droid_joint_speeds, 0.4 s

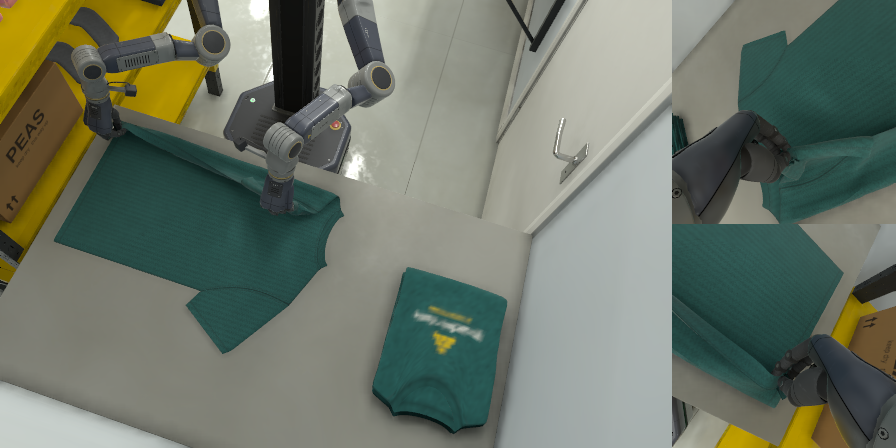R joints -23 62 71 76 -48 -90 -44, 532 -298 61, -41 1 -91, 91 0 -41, 0, tips 13 49 121, 26 54 125, 3 58 126, -12 50 122, -28 52 109. L joints 25 74 -65 54 57 -87 23, 623 197 122, -39 0 -92, -92 1 39, 0, tips 14 -50 120, 19 -60 126, 3 -55 125, -12 -50 122, -28 -52 109. Torso joints 566. Base. Camera 1209 452 1409, -40 -6 -91, -30 95 6

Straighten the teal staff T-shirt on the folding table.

[0.15, 0.05, -0.06, -0.37, -0.11, 0.04, 0.17, 1.00, 0.000, 0.000, 0.000, 0.000, 0.000, 0.000, 0.000, 0.000, 0.000, 0.000, 0.000, 0.000, 0.000, 0.000, 0.000, -0.37, 0.01, 0.05, -0.83, 0.03, 0.27, -0.35, 1.00, 0.000, 0.000, 0.000, 0.000, 0.000, 0.000, 0.000, 0.000, 0.000, 0.000, 0.000, 0.000, 0.000, 0.000, 0.000, 0.000, 0.000, 0.000, 0.000]
